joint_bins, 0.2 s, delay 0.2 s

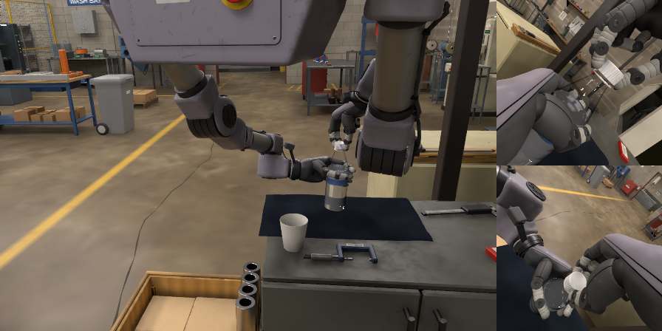R joints 20 -3 87 -157 81 137, 537 -57 199, -3 2 -100, 70 71 -1, 22, tips 12 28 124, 22 67 125, 5 64 125, -12 43 56, -28 40 51. L joints 27 -9 41 87 -60 -27, 524 -82 116, -24 -96 -15, -97 24 0, 22, tips 15 -27 122, 22 -68 124, 5 -61 123, -13 -69 121, -35 -81 109. Torso joints 798. Base. Camera -510 -259 515, 85 40 -34, 42 -91 -3

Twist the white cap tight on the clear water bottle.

132 129 122 135 132 115 68 128 127 128 128 129 128 128 130 128 128 128 128 128 128 128 132 129 119 133 127 123 22 126 141 134 129 119 131 128 125 129 128 126 129 127 128 128 128 128 128 128
